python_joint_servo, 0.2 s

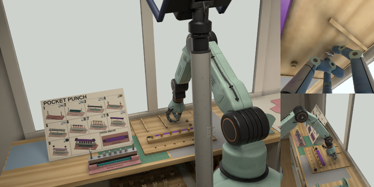R joints 9 44 97 3 21 -5, 585 -96 24, 26 -3 -97, 96 -12 26, 33, tips 0 28 103, 20 11 147, -20 11 147. Torso joints 322. Base. Camera -601 646 787, 84 -38 -38, -44 -90 -7
arm.servo_j([0.164, 0.761, 1.692, 0.056, 0.363, -0.093])
arm.gripper.move(0.033)
arm.move_thumb(0.000, 0.028, 0.103)
arm.move_index(0.020, 0.011, 0.147)
arm.move_middle(-0.020, 0.011, 0.147)
torso.move(0.322)
base.move(0.000, 0.000, 0.000)

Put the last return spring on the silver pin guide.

arm.servo_j([0.164, 0.763, 1.694, 0.057, 0.360, -0.094])
arm.move_thumb(0.000, 0.028, 0.102)
arm.move_index(0.020, 0.012, 0.147)
